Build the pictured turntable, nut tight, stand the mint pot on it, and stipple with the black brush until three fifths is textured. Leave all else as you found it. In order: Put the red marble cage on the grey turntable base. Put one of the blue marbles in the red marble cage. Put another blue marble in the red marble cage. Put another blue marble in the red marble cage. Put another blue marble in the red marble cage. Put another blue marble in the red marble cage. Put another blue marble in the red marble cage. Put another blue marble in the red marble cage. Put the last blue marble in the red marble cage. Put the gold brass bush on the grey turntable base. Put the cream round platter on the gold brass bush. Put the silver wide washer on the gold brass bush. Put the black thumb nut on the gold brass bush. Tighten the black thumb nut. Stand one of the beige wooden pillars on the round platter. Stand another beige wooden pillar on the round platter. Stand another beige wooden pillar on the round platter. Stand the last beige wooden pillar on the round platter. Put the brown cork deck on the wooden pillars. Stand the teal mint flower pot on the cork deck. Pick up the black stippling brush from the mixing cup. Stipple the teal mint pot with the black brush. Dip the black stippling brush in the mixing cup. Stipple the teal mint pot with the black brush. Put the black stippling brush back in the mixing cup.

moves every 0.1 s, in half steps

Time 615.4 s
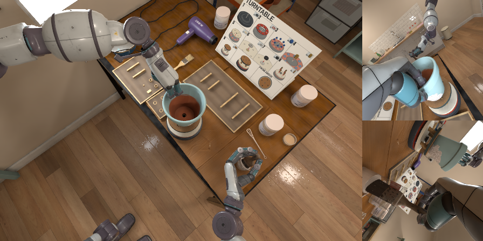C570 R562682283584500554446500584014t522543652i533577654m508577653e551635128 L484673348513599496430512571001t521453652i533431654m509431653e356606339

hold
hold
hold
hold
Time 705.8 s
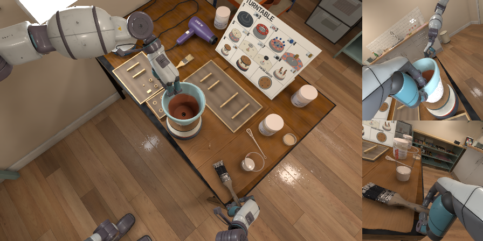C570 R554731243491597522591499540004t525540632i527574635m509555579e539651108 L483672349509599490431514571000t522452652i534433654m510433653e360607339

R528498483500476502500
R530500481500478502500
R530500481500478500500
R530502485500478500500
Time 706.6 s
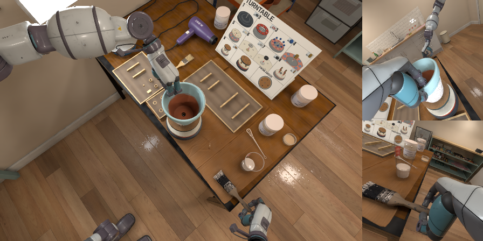C570 R564732238485597519578500562004t525540632i527574635m509555579e542641102 L483672349509599490431514571000t522452652i534433654m510433654e360607339

R502508500
hold
hold
R500500500500500498500
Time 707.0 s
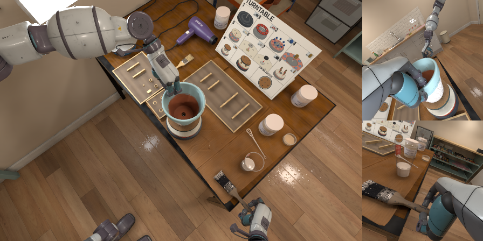C570 R564733238485597518578500563004t525540632i527574635m509555579e542641102 L483672349509599490431514571000t522452652i534433654m510433654e360607339

hold
hold
hold
Rt500503499i500497499
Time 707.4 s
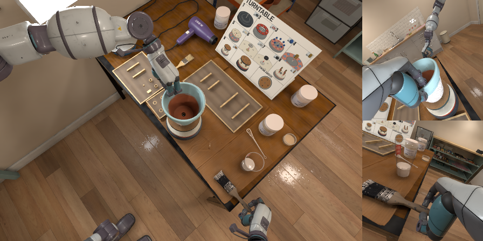C570 R564733238486597518578500563004t525540632i527574635m509555579e542642102 L483672349509599490431514571000t522452652i534433654m510433654e360607339

Rt501500500i500499500
R500500502t500499500i500501500
hold
Rt500499500i500501500
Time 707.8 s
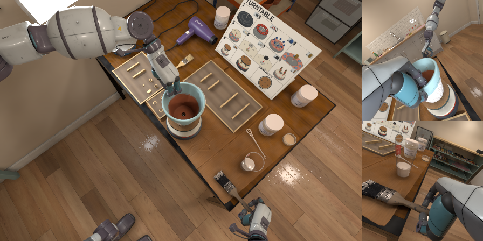C570 R564733238486597518578500563007t524539633i527575635m509555579e542642103 L483672349509599490431514571000t522452652i534433654m510433654e360607339

Ri500501500
Rt500497500i500502500
R500502500t500494500i499507500m500499503
Rt500495500i499506500m500500507
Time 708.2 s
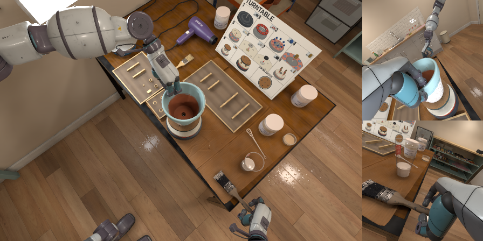C570 R565733238486597518578500563012t524535633i526580635m509555581e542642103 L483672349509599490431514571000t522452652i534433654m510433654e360607339

Rt500498500m500500507
Rm500500508
Rm500500507
Rt500496500i500504500m500499506
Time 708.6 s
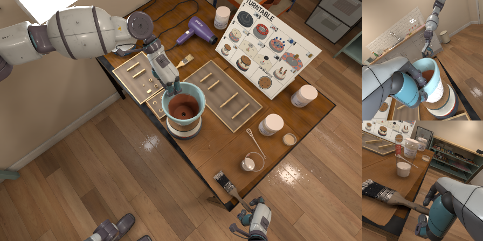C570 R565733238486597518578500563014t524534633i526582635m509555589e542642103 L483672349509599490431514571000t522452652i534433654m510433654e360607339

Ri500505500
hold
hold
R500498500t500498501i499502500
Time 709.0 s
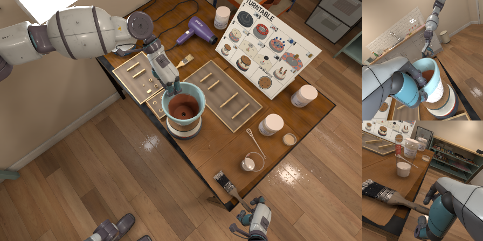C570 R565733238486597518578500563020t524530633i526587635m509554593e542642103 L483672349509599490431514571000t522452652i534433654m510433654e360607339

R500492500498500498500
R500486502496500496500t500496500i499503500
R500480502494500496500e508488506
R498474504492500494500t500497500i500503500
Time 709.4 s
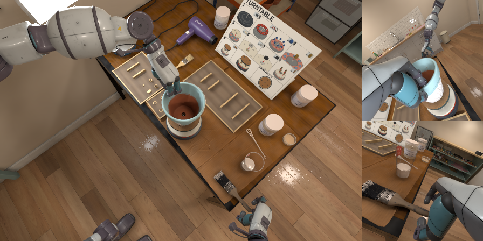C570 R565731238488598516578500563025t524527633i525590635m509554593e542641103 L483672349509599490431514571000t522452652i534433654m510433654e360607339

R496468504490500492500t500497500i500503500
R494466506486500490500t500497501i500503501
R494466508486500488500t499497502i499502502
R492470508486498488500t499498503i499502503
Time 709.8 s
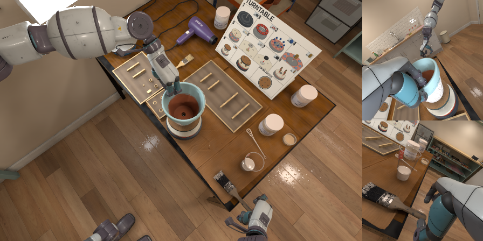C570 R564724238494600508578500563030t524523634i525593636m509554593e544639106 L483672349509599490431514571000t522452652i534433654m510433654e360607339

R494476506488498490500i499501502
R496480504490500494500t500499501
R498488502494500496500
R498492502496500496500
